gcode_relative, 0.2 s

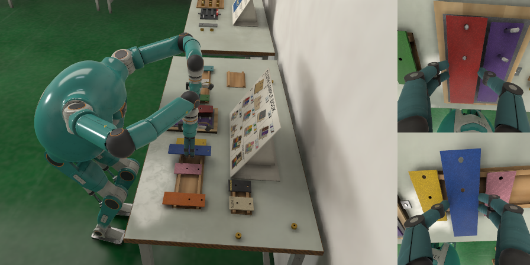R 520 -173 902, 0 0 -100, 12 -99 0, 51, tips 0 -35 145, 12 34 146, -12 34 147. L 482 114 901, 0 1 -100, 13 -99 -1, 51, tips 0 34 145, 12 -34 147, -12 -34 147. Base. Camera 733 -1143 1813, -14 76 -64, 98 19 1

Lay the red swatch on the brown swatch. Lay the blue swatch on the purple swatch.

T1 G91 G1 X0.0 Y0.0 Z0.0 A0.0 B0.0 C0.0 S36.4
T2 G91 G1 X0.3 Y0.1 Z-4.1 A0.0 B0.0 C0.0 S36.3
